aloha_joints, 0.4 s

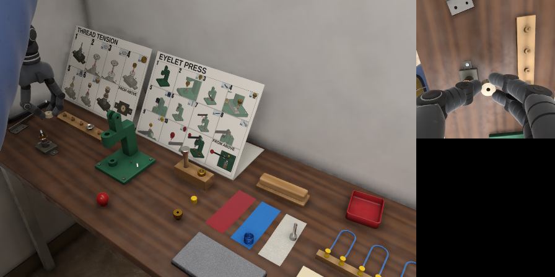R joints 139 -15 -118 95 -43 44 -145, 584 331 119, 0 -2 -100, 99 -15 0, 12, tips 0 -17 176, 15 14 177, -15 21 178. Torso joints 456. Base. Camera 103 -750 763, 63 51 -58, 63 -78 0
[2.433, -0.263, -2.061, 1.653, -0.753, 0.771, -2.537, 0.08, 0.000, -0.017, 0.176, 0.015, 0.014, 0.177, -0.015, 0.021, 0.178, 0.456, 0.000, 0.000, 0.000]

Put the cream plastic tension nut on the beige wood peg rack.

[2.319, -0.310, -2.037, 1.457, -0.963, 0.789, -2.671, 0.00, 0.000, -0.007, 0.172, 0.015, 0.008, 0.174, -0.015, 0.012, 0.175, 0.454, 0.000, 0.000, 0.000]
